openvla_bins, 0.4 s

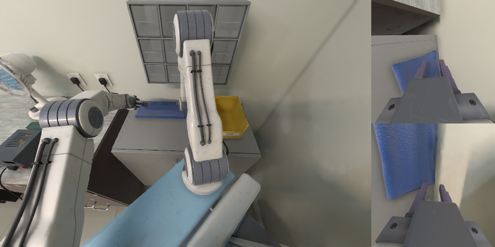R -25 -134 809, -13 -18 98, 6 -98 -17, 33. L -310 -132 807, -9 -13 99, 5 -99 -12, 33. Camera 607, 0 -64 -77

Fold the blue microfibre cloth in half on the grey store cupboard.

127 158 68 82 129 123 236 127 158 68 87 130 124 238
